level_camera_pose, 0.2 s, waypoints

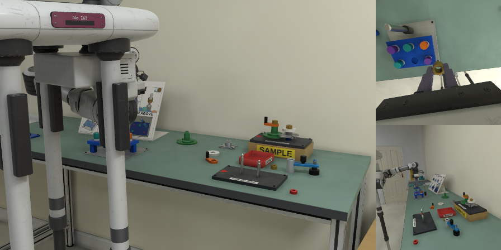R -228 309 1648, 0 100 0, 92 0 -40, 26. Base. Camera 500, 0 21 98, 100 -1 0
R443577662500600500592500460026 B500500500

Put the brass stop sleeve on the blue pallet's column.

R440577672500600500593500463000
